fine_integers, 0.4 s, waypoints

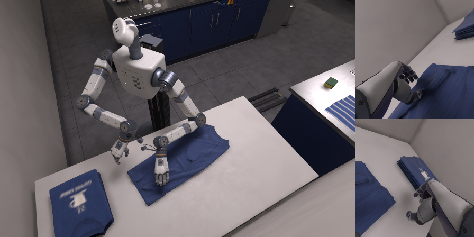R 526 162 127, 8 -1 -100, 99 -12 9, 29, tips 15 16 124, 15 77 126, 7 43 74, -10 41 66, -21 39 60. L 514 402 62, 37 21 -91, -78 -45 -42, 31, tips 15 -24 124, 21 -70 125, 4 -70 125, -13 -70 122, -27 -72 109. Base. Camera 790 669 1183, -52 -27 -81, -47 88 0
52643,16172,12689,23026,20402,866,2880,1462,1646,12425,1513,7733,12561,661,4320,7437,-988,4052,6554,-2141,3873,5998,51446,40188,6236,-23799,13727,-3046,3087,1488,-2427,12405,2112,-6998,12481,379,-7030,12502,-1264,-7042,12156,-2748,-7226,10933,0,0,0

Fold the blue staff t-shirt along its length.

52645,16174,12701,23022,20398,872,2900,1488,1792,12427,1515,7751,12562,658,4360,7370,-989,4054,6570,-2117,3874,6001,48682,41900,10140,-24232,15289,-2341,3121,1499,-2487,12429,2109,-7007,12479,382,-7041,12499,-1261,-7095,12146,-2780,-7178,10933,0,0,1
